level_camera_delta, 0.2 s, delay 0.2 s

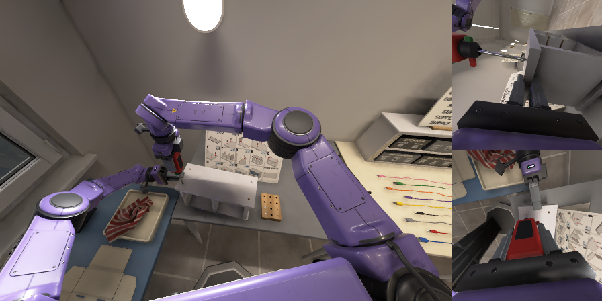R -186 435 333, -3 100 0, 12 1 99, 46. L -202 594 374, 100 0 -7, 0 100 0, 16. Base. Head -10 48. Camera 758, 0 74 67, 100 0 0

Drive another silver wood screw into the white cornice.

R500499500500500500490 L500502500500500500484 B500500500
